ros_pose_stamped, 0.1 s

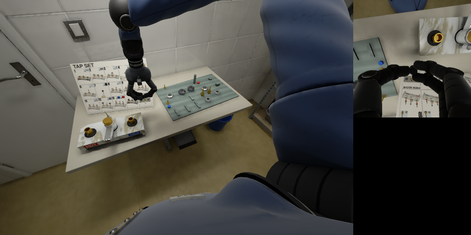R 663 6 162, 0 5 -100, 8 100 5, 5, tips 0 -16 158, 15 12 160, -15 11 160. Base. Camera 130 -26 592, 62 -18 -77, -28 -96 0
pose: {position: {x: 0.6628, y: 0.0063, z: 0.1619}, orientation: {x: 0.038, y: 0.999, z: 0.024, w: 0.000}}
gripper: {position: 0.0047}
thumb: {thumb_x: 0.0000, thumb_y: -0.0157, thumb_z: 0.1579}
index: {index_x: 0.0152, index_y: 0.0121, index_z: 0.1598}
middle: {middle_x: -0.0152, middle_y: 0.0109, middle_z: 0.1597}
base: {forward: 0.0000, left: 0.0000, turn_left: 0.000}

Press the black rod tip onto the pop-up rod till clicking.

pose: {position: {x: 0.6432, y: 0.0705, z: 0.1687}, orientation: {x: 0.006, y: 1.000, z: 0.028, w: -0.002}}
gripper: {position: 0.0000}
thumb: {thumb_x: 0.0000, thumb_y: -0.0120, thumb_z: 0.1562}
index: {index_x: 0.0152, index_y: 0.0088, index_z: 0.1580}
middle: {middle_x: -0.0152, middle_y: 0.0083, middle_z: 0.1580}
